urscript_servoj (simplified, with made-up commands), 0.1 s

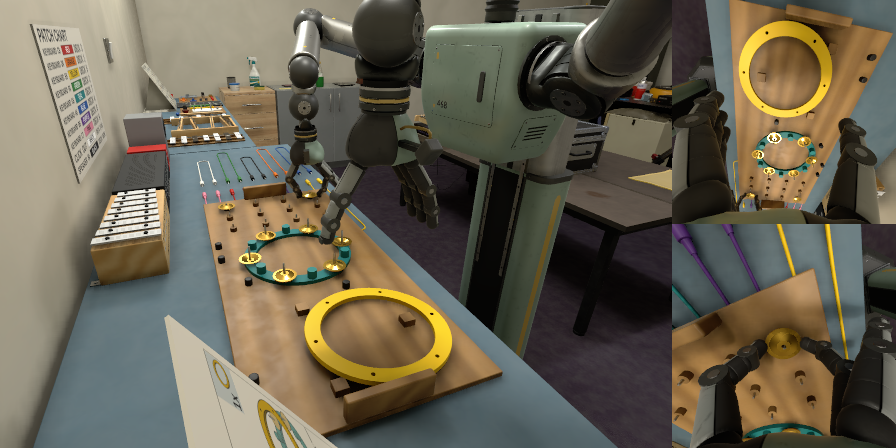R joints 119 55 -129 131 -68 4 4, 391 -268 848, -3 1 -100, -93 38 3, 37, tips 0 -29 145, 23 94 137, 0 26 147, -23 93 137. L joints 136 43 -128 107 -77 29 -34, 510 279 1013, 0 0 -100, 100 0 0, 126, tips 0 76 145, 23 -74 147, 0 -74 147, -23 -74 147. Torso joints 659. Base. Camera 769 685 1239, -39 -81 -43, -90 44 0
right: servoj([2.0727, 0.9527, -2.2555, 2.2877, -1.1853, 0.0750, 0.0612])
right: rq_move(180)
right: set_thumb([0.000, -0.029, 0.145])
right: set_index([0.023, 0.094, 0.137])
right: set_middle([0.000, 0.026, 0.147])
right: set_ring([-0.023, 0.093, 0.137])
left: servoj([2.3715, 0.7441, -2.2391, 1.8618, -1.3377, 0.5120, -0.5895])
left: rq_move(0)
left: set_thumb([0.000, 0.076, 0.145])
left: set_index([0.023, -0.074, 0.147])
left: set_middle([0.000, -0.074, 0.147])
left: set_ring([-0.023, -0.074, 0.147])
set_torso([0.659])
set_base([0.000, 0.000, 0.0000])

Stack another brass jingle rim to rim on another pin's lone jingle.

right: rq_move(209)
right: set_thumb([0.000, -0.022, 0.144])
right: set_index([0.023, 0.090, 0.139])
right: set_middle([0.000, 0.016, 0.143])
right: set_ring([-0.023, 0.086, 0.141])
set_base([0.000, 0.000, 0.0002])
